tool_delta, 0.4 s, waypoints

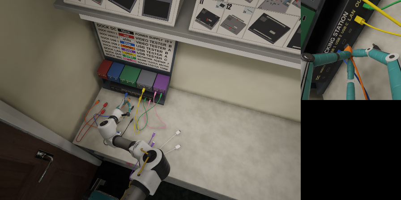R -149 1027 519, 26 53 80, -17 85 -51, 6, tips 0 -6 199, 9 4 199, -11 6 199. Base. Camera 1097, 1 88 47, 100 -1 0

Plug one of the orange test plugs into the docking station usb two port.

R501498529500500500494t500502499i494497497m506497498 B499500500
